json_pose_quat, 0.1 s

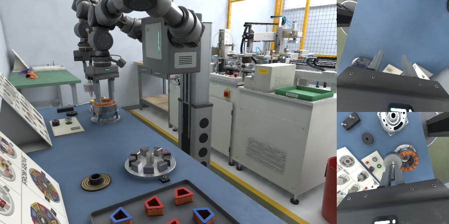R 455 -36 217, -1 -1 -100, -98 17 1, 11. L 441 269 174, 1 0 -100, 89 46 1, 50. Base. Camera 595 1175 390, -40 -87 -30, -91 42 -1
{"right": {"position": [0.455, -0.036, 0.217], "rotation": [0.005, 0.642, -0.766, 0.000], "gripper": 0.011}, "left": {"position": [0.441, 0.269, 0.174], "rotation": [0.005, 0.521, 0.853, 0.003], "gripper": 0.050}, "base": [0.000, 0.000, 0.000]}

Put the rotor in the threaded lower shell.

{"right": {"position": [0.420, 0.003, 0.224], "gripper": 0.000}, "left": {"position": [0.440, 0.270, 0.174], "rotation": [0.005, 0.521, 0.853, 0.004]}}
